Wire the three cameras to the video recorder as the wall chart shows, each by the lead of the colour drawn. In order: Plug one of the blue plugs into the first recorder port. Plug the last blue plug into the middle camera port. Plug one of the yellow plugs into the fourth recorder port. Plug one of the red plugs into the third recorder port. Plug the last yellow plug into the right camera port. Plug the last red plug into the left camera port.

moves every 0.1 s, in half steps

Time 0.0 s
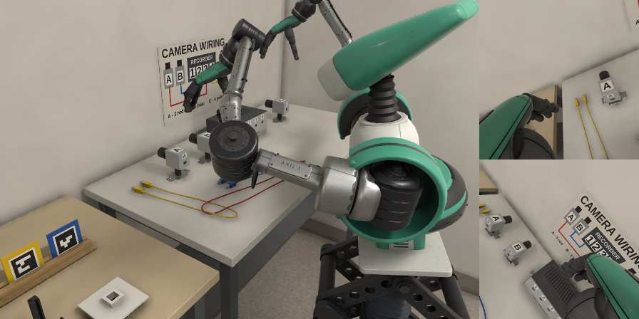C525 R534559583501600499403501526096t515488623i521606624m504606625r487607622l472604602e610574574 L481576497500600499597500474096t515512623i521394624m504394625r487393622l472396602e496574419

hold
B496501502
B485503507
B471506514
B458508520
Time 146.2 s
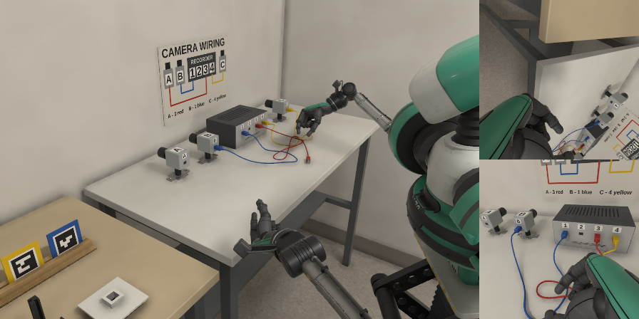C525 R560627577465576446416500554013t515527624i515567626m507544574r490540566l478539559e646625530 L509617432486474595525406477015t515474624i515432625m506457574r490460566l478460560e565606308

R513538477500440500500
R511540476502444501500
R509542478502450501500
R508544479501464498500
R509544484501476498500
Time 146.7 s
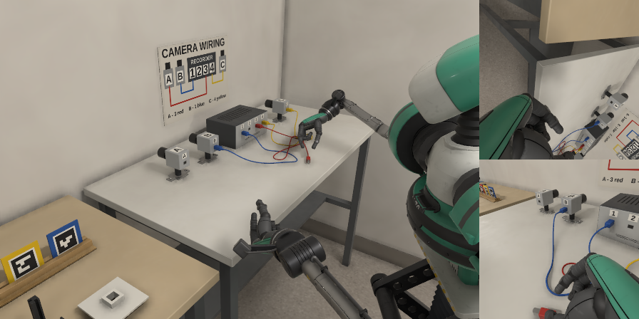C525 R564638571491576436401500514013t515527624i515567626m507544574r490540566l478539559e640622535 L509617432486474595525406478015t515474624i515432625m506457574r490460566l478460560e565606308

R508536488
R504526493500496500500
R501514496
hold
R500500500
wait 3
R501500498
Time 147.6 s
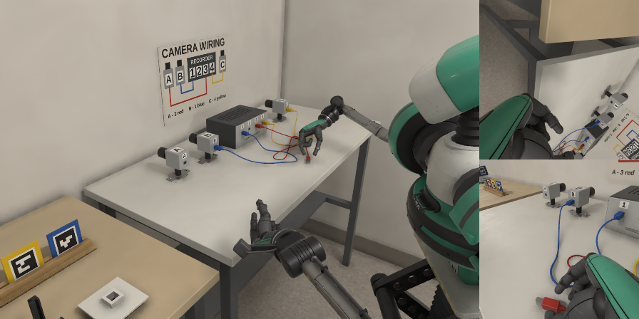C525 R565643570493576436401500511013t515527624i515567626m507544574r490540566l478539559e640624534 L509617432486474595525406477015t515474624i515432625m506457574r490460566l478460560e565606308

R499504496
R498508493
R496510493
R496508493
R498508493
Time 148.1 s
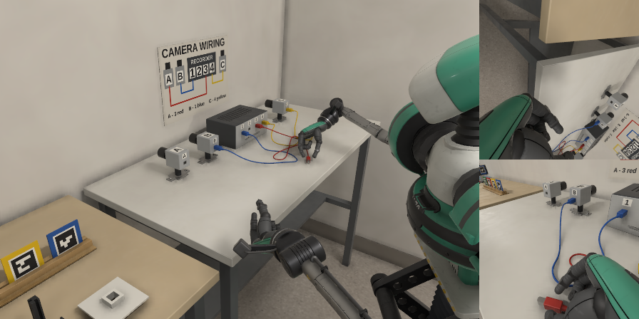C525 R564645568493577436401500511013t515527624i515567626m507544574r490540566l478539559e641625533 L509617432486474595525406478015t515474624i515432625m506457574r490460566l478460560e565606308

R498508491e507500496
R498510493
R497510495
R499512496
R499510498
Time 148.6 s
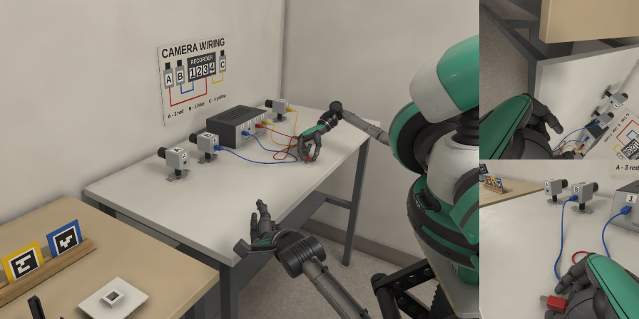C525 R564648567493576436401500511013t515527624i515567626m507544574r490540566l478539559e642625532 L509617432486474595525406478015t515474624i515432625m506457574r490460566l478460560e565605308

R501510498
R500512500
R500500500
Rt498499500
Rt498499500
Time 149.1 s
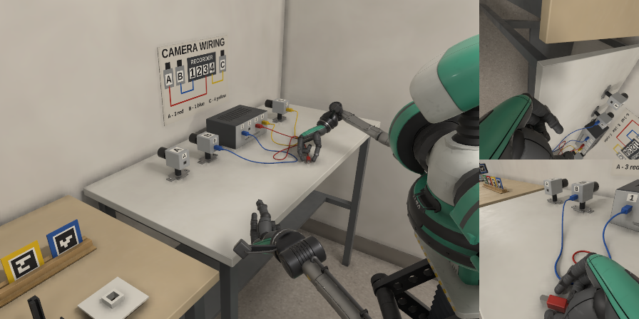C525 R564648566493576436401500511013t516527624i515567626m507544574r490540566l478539559e641626532 L509617432486474595525406477015t515474624i515432625m506457574r490460566l478460560e565605308

hold
hold
hold
R500498500t499502500i500496500
Ri500496499
Rt500509498i501490497m500500498r500500498l500500498
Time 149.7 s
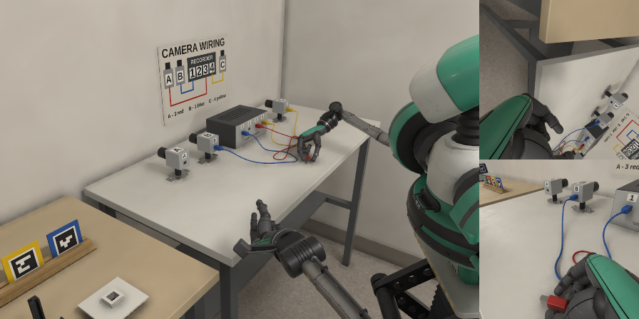C525 R564648566493576436401500511010t515529624i515563625m507544574r490540566l478539559e641626532 L509617432486474595525406477015t515474624i515432625m506457574r490460566l478460560e565605308

R501498498t501515496i502485495m500500497r500500497l501500497
Rt502516495i503485495m500500497
Rt501510497i501491497m500500497r500500497l501501497
Rt500505499i500496499m500500497r500500497
R500498500t500502500i500498500m500500497l500500498
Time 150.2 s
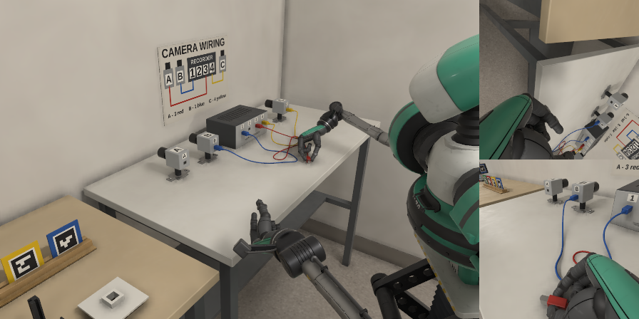C525 R564648566493576436401500511003t515534623i516559624m507544569r490540561l479540555e642626532 L509617432486474595525406478015t515474624i515432625m506457574r490460566l478460560e565605308

R500488500m500500497r500500497l500500498
R499474498t501505499i501496499m500500497l500500498
R493446488i501495499m500500497r500501497l500501498
R487426480m500500497l500501498
R488444484
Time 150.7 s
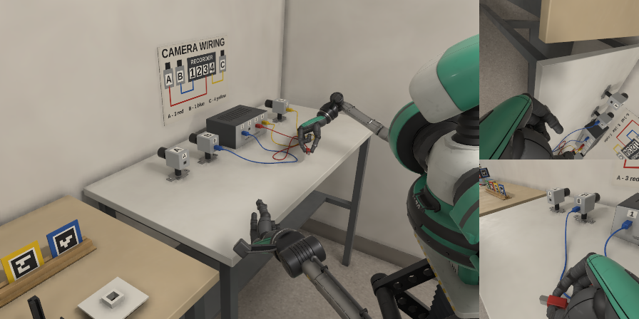C525 R562636564493577436401500511003t515533624i516559625m507544565r490541557l479541552e642624533 L509617432486474595525406477015t515474624i515432625m506457574r490460566l478460560e565605308

R496476493t501507498i501493498m500501498r499501499
R500496500t501505499i500495499
Rt501506499r499501499
Ri501494498
Ri501493498
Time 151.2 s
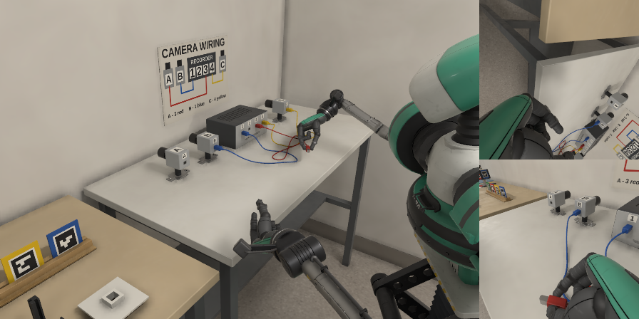C525 R562635563493576436401500511003t515534624i516558625m507545563r490542557l478541552e641624534 L509617432486474595525406478015t515474624i515432625m506457574r490460566l478460560e565605308

hold
hold
R484500491500504500500
R465500479500510500500t501507498r500501500
R445500469500518500500
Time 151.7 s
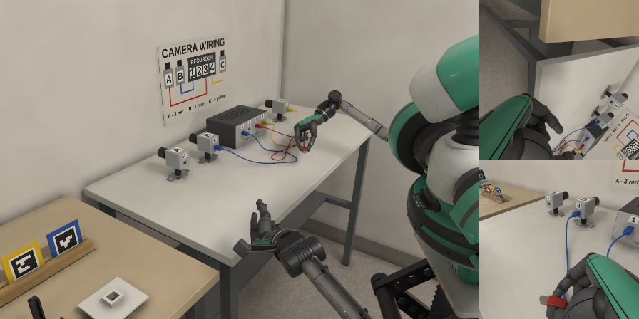C525 R557635561490576436401500515003t515533624i516558625m507545563r490542557l478541552e641624533 L509617432486474595525406478015t515474624i515432625m506457574r490460566l478460560e565605308

R430500461500524500500
R418500453500530500500t501508498i501492498e505512491
R412500451502536501500t501510497i501491497e504508493
R416500452501534502500t502511497i502489496r500500499e501504496
R425498457499530502500t501513496i502487495e496502499
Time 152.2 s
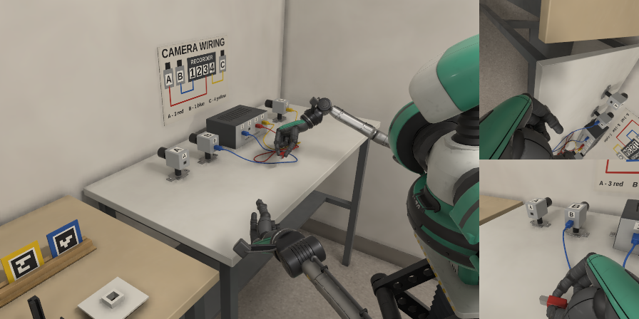C525 R535636549474577441409500541003t515534624i516558625m507545563r490543556l478541552e641627532 L509617432486474595525406478015t515474624i515432625m506457574r490460566l478460560e565605308

R438500463499524502500t502515495i503486494m500500499l500501499
R450500471499518502500t502516495i503485494
R465500479500512500500
R477498487t502514496i501488496r500501500
R488498492t501508498i500493498
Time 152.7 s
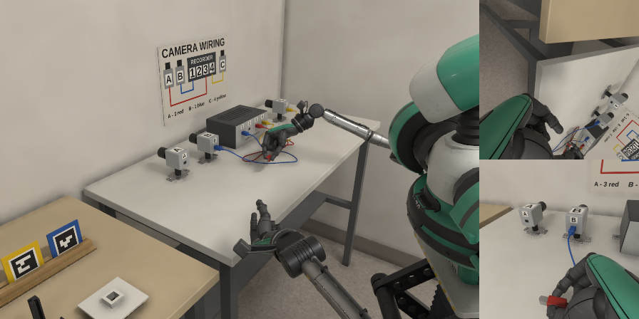C525 R525636544468577444414501551002t515534624i516558625m507545562r490543556l478542551e638626533 L509617432486474595525406478015t515474624i515432625m506457574r490460566l478460560e565605308

R496500499501502502500t501506498i500494498
R500500500m500500501
Rl501499501
Rt502507498
hold
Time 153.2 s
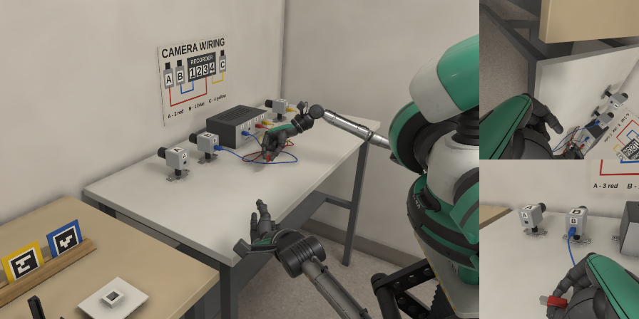C525 R525636544467577445414500552003t515533624i516558625m507545563r490543556l478541551e638626533 L509617432486474595525406477015t515474624i515432625m506457574r490460566l478460560e565605308

hold
hold
B501501500
B501502500
B502503500
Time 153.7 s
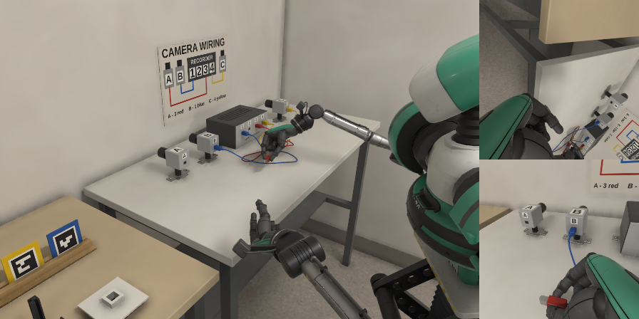C525 R524636543467577445414500552003t515533624i516558625m507545563r490543556l478541551e638626533 L509617432486474595525406478015t515474624i515432625m506457574r490460566l478460560e564605308

B502504500
B503505500
B503506500
B504507500
B504508500
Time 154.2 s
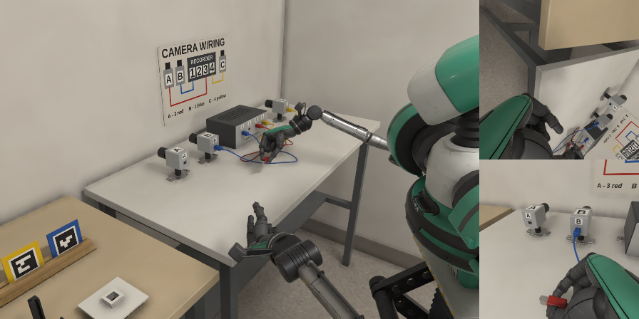C525 R522636540467577445414500552003t515533624i516558625m507545563r490543556l478541551e636626530 L507617429486474595525406478015t515474624i515432625m506457574r490460566l478460560e563605305

B505508500
B505509500
B505510501
B506510501
B506511500
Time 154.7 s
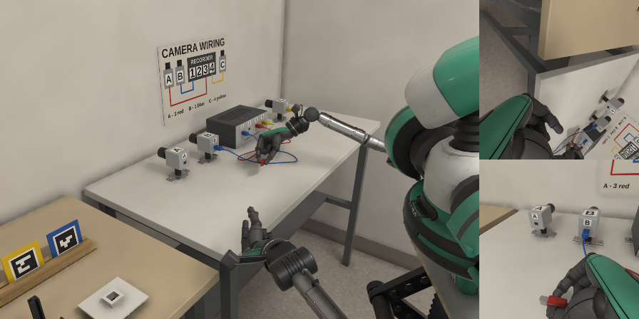C525 R519636536467577445414500551003t515533624i516558625m507545563r490543556l478541551e633626526 L504617425486474595525406478015t515474624i515432625m506457574r490460566l478460560e560605301

B507512500
B507513500
B507513500
B507513500
B508513501
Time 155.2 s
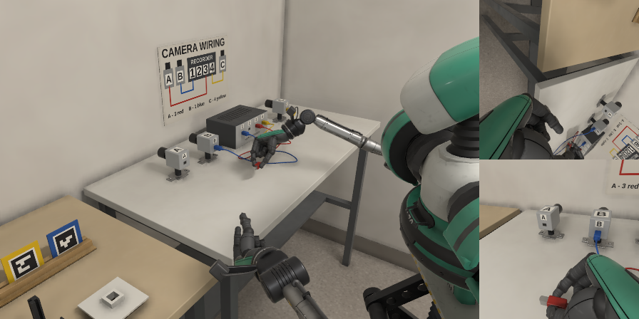C525 R515636529467577445414499551003t515533624i516558625m507545563r490543556l478541551e629626520 L499617418486474595525406478015t515474624i515432625m506457574r490460566l478460560e556605295

B508514501
B508515500
B509515500
B509515500
B509516500
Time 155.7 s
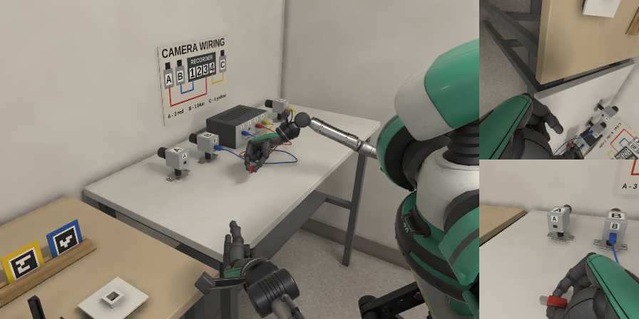C525 R509636522467577445414500551003t515533624i516558625m507545563r490543556l478541551e624626513 L494617411486474595525406478015t515474624i515432625m506457574r490460566l478460560e551605287

B509516500
B509516501
B509516501
B509516500
B509516500
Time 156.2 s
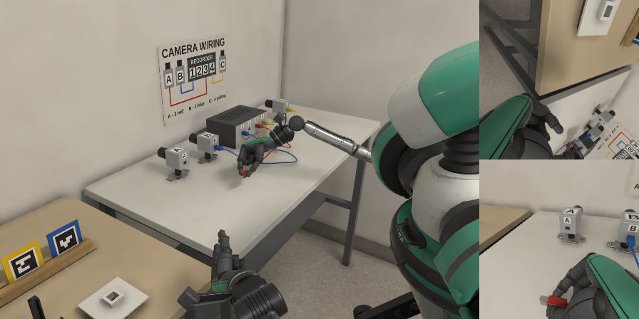C525 R504636514467577445414500551003t515533624i516558625m507545563r490543556l478541551e618626505 L488617403486474595525406478015t515474624i515432625m506457574r490460566l478460560e545605280

B509516500
B509516500
B508515500
B508515501
B508515501
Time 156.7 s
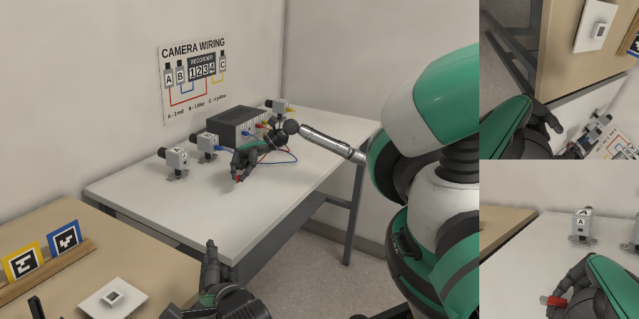C525 R498636507467577445414500551003t516533624i516558625m507545563r490543556l478541551e613626497 L483617395486474595525406478015t515474624i515432625m506457574r490460566l478460560e540605272

B508515500
B508514500
B508513500
B508513500
Rt500506499i501492498r500499500 B507513500
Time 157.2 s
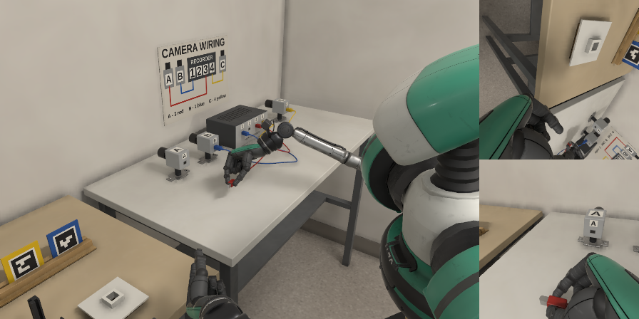C525 R494636500467577445414500551003t516533624i516558625m507545563r490543556l478541551e608626491 L478617388486474595525406478015t515474624i515432625m506457574r490460566l478460560e535605265

B507512501
B506511501
B506511500
Rt502508498 B506510500
B506509500
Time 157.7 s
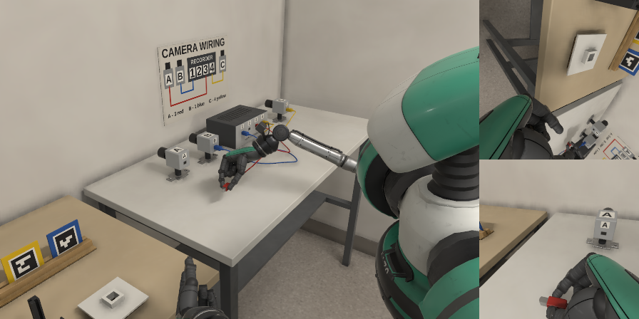C525 R490636494467577445414499551003t515533625i516558625m507545563r490542557l479541552e604626485 L475617383486474595525406478015t515474624i515432625m506457574r490460566l478460560e532605260

B505508500
B504508500
B503507500
B503506500
B503505500
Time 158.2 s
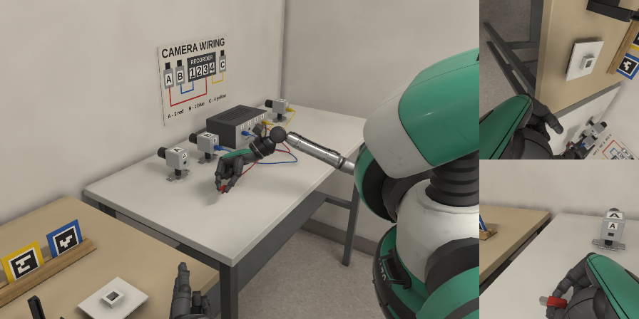C525 R487636491467577445414499551003t515533625i516558625m507545563r490542557l479541552e601626482 L473617379486474595525406478015t515474624i515432625m506457574r490460566l478460560e529605256

B503505500
B502504500
B501503500
hold
hold
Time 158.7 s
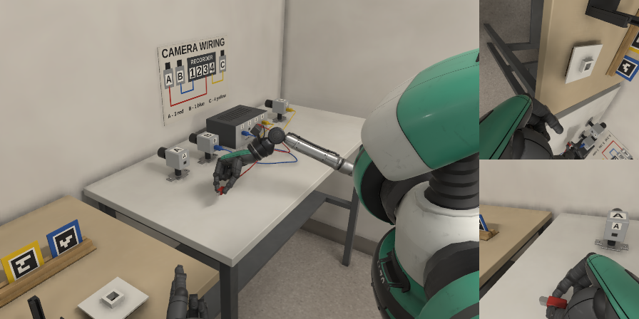C525 R486636489467577445414500551003t515533625i516558625m507545563r490542557l479541552e600626480 L472617378486474595525406478015t515474624i515432625m506457574r490460566l478460560e528605254

hold
hold
hold
hold
hold
R497496510490506497500
